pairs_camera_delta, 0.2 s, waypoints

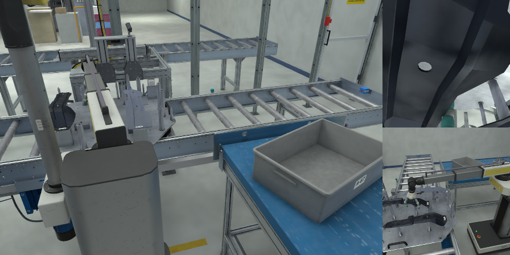R -652 -208 1881, -4 79 61, -99 6 -14, 121, tips 0 -77 147, 72 44 143, -36 24 146. Camera 890, 0 -88 -47

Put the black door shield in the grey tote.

position x=+0 y=-24 z=-13 rotation rx=+0.2 ry=+0.3 rz=+0.2 grip=-16 thumb thumb_x=+2 thumb_y=+14 thumb_z=+3 index index_x=-2 index_y=-10 index_z=+3 middle middle_x=+1 middle_y=-12 middle_z=+0
